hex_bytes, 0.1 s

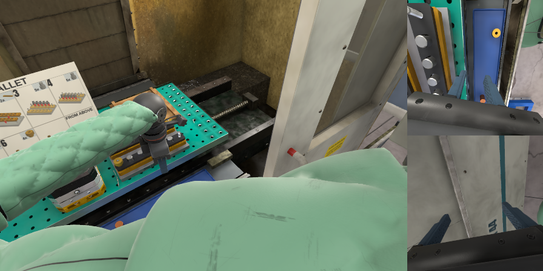R 513 843 405, -47 58 67, 36 81 -45, 110. L -150 570 468, 0 100 0, 35 0 -94, 38. Base. Camera 1568, -3 70 72, 100 4 0

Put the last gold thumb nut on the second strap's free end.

80080080080080080000086D8518607FF7FE58FA7F800800800
